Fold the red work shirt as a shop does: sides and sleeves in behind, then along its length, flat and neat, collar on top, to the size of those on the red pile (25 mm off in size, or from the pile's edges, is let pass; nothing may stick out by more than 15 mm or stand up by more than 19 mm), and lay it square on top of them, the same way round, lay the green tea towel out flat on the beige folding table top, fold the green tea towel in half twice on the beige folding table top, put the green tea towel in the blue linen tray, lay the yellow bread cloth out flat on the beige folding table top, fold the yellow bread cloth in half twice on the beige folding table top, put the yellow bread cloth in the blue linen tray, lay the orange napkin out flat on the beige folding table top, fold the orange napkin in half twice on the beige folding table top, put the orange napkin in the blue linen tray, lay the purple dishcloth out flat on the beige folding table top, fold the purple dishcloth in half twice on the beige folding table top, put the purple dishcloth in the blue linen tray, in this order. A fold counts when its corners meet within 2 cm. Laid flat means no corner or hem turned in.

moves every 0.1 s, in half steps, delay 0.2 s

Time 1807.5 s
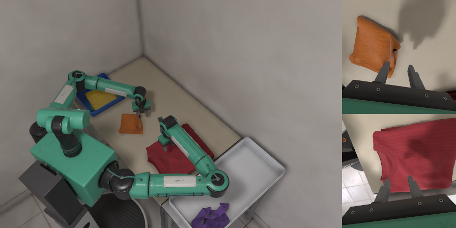C552 R494836456500600500577500564043e546785379 L449866533499600499597501525045e358793543

L474494514500466500500
L474494514500464500500
L474494516500464500500
L474496516500466500500
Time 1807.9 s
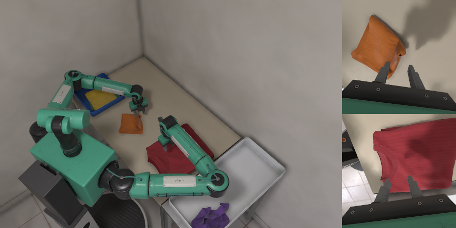C552 R494836456500600500577500564043e546785379 L444865536500600499588500547045e352793544

L474498514500466500500
L473498512500466500500
L473500512500464500500
L475502511500464500500e482494502
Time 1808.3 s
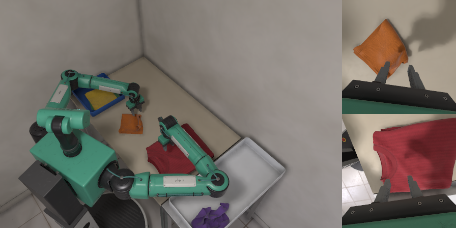C552 R494836456500600500577500564043e546785379 L440864539500600499576500565045e348793544

L475504509500466500500
L475502509500466500500
L475502509500466500500
L475506509500464502500
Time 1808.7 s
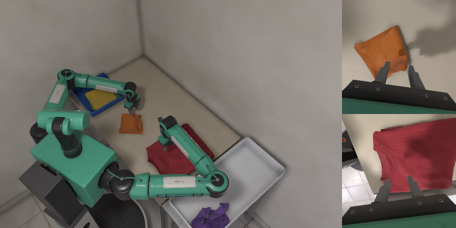C552 R494836456499600500577500564043e546786379 L434865542500600499554500584045e342792544

L475506509500466502500
L477506509502466500500
L479506509502470500500
L481504507500474500500
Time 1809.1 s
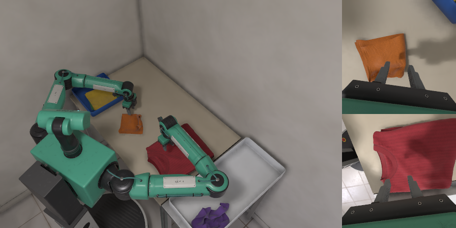C552 R494836456500600500577500564043e546786379 L430866544500600499534501594045e339793544

L486502504500482500500
L492500501500490500500
L496500499500496500500
hold
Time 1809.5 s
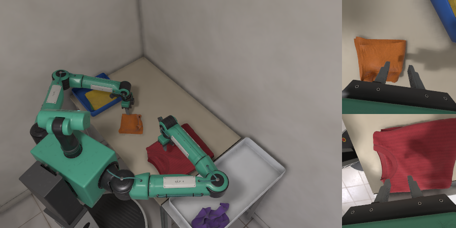C552 R494836456500600500577500564043e546786379 L427867545500600500515500599045e335794544

hold
hold
L500502500
L504508501500498500500
L508518503500496500500
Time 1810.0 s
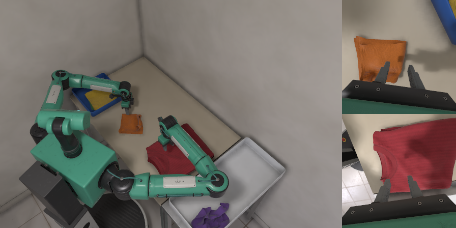C552 R494836456500600500577500564043e546786379 L426868545500600500514500599045e335794544

L512526502500496500500
L515528504500494500500
L515526504
L510520503500496498500
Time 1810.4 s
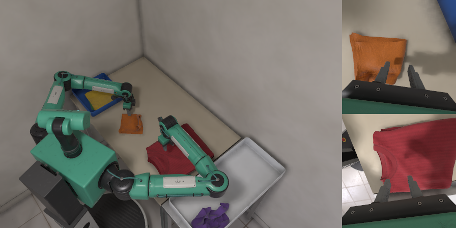C552 R494836456500600500577500564043e546786379 L429872546500600500511500599045e337796544

L506514499
hold
hold
hold
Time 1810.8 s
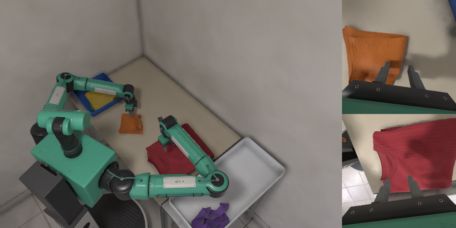C552 R494836456500600500577500564043e546786379 L431876547500600499509501600045e340799544

L498504500
L498510500
L498518498498500500500
L498522498496500501500
L498520498496500501500
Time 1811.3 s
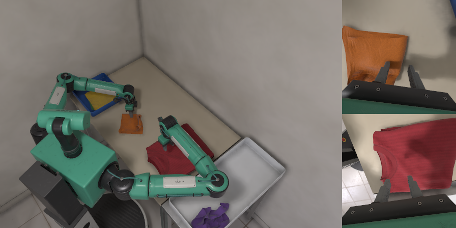C552 R494836456500600500577500564043e546786379 L431878547500600499509501600045e340800544

L498514498
L498506498498500500500
hold
hold
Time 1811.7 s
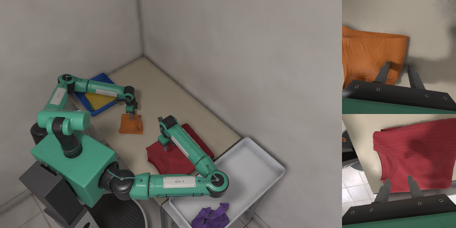C552 R494836456500600500577500564043e546786379 L431882547500600497509503600045e341802544

hold
L500502498
L500506498
L498510498
L498512500
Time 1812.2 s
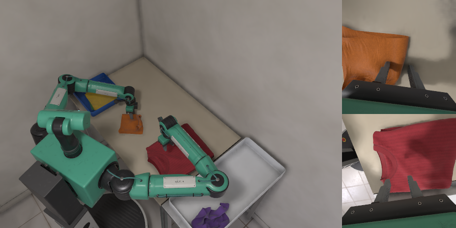C552 R494836456500600500577500564043e546786379 L431882547500600496509504600045e341802544

L498514498
hold
L498512498
hold
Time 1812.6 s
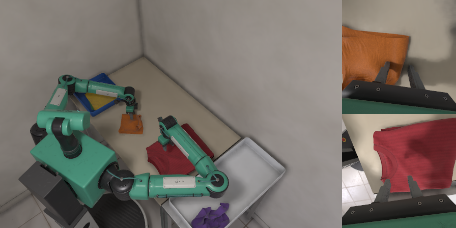C552 R494836456500600500577500564043e546786379 L431883547500600496509504600045e342803544

L498510498
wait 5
R496500503500496500500
R493500505500492500500
R485500512500484500500
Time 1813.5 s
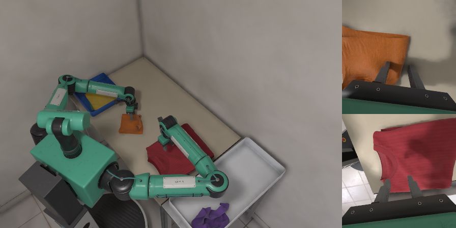C552 R494836456500600500576500565043e546786379 L431883547500600496509504600045e342803544

R480500517500476500500
R475502522500468500500
R473504524500464500500
R471504526500462500500
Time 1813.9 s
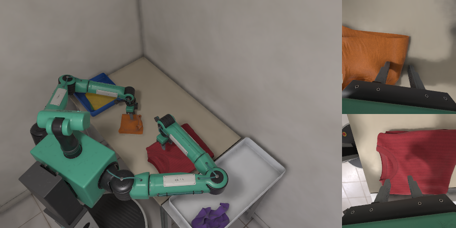C552 R491836459499600500567500574043e546786383 L431883547500600496509504600045e342803544

R471502526500462500500
R471502526500462500500
R471502526500462500500
R471502526500462500500e492498545
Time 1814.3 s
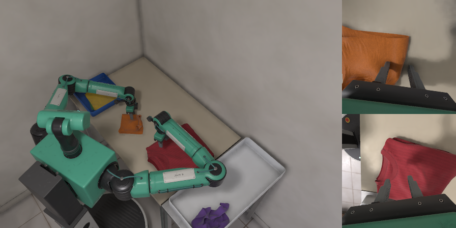C552 R485837464500600500544500590043e545787392 L431883547500600496509504600045e342803544

R473502526500462500500
R473504526500464500500
R473506524500462500500
R473504524502462500500
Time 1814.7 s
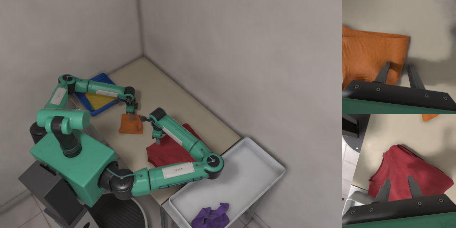C552 R479838470500600499515501599043e543787403 L431883547500600496509504600045e342802543

R475504522502464500500
R475506522500464500500
R475508524500462500500
R475508524500462500500
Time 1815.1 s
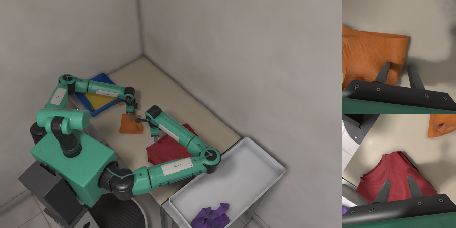C552 R474839475500600500487500599043e541788411 L431883547500600496509504600045e342802543

R475508522500462500500e488502534
R476510519500462500500
R476508519500462500504
R478508519500464500500
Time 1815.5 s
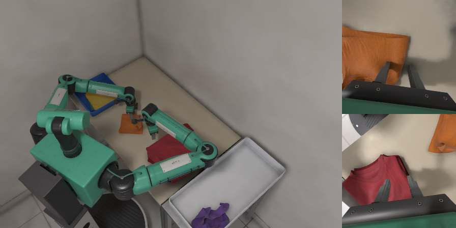C552 R469842480500600499460501592043e538789418 L431883547500600496509504600045e342803544

R478510519500464500497
R477510521500462500500
R477508521500462500500
R476510519500462502500
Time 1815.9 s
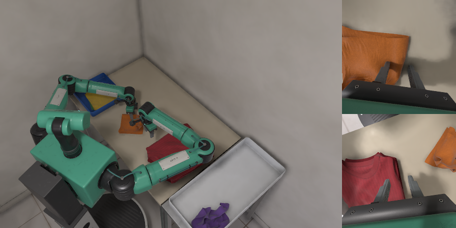C552 R464844485500600499437501578044e535790425 L431883547500600496509504600045e342803544

R479510521502462500500
R479512521504464499500
R479514523508464497505
R479516523510464497500e489500520
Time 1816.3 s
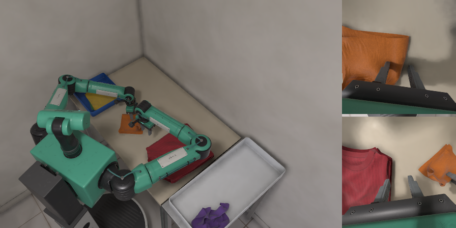C552 R460846489500600500420500560044e532792429 L431883547500600496509504600045e342803544

R479516525512464496500
R479516527514464496500
R479518527514466496500
R479518525514466496500
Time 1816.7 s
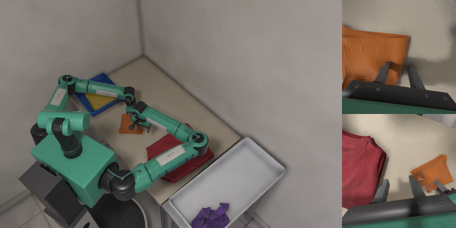C552 R456850495502600508406499534049e529792435 L431883547500600496509504600045e341803544

R479518525512464496500
R479518525512464496500
R479518527513466494500
R480524529514464496500
